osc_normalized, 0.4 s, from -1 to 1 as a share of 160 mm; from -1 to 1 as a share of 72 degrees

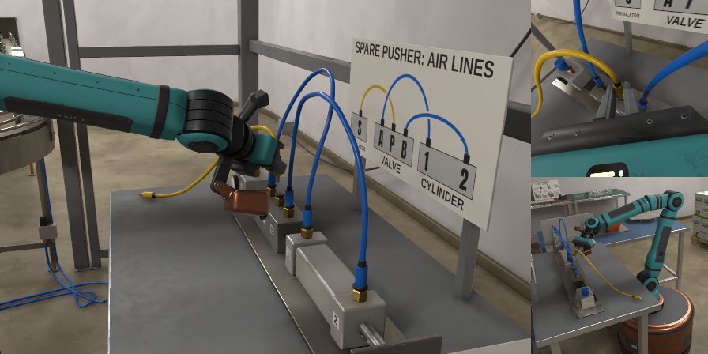R 531 219 161, 54 65 -53, 79 -61 5, 15. Camera 467 -728 452, 4 95 -31, 100 -5 1

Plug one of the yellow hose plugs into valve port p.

[0.035, 0.038, -0.029, 0.022, -0.003, -0.011, 1.00]
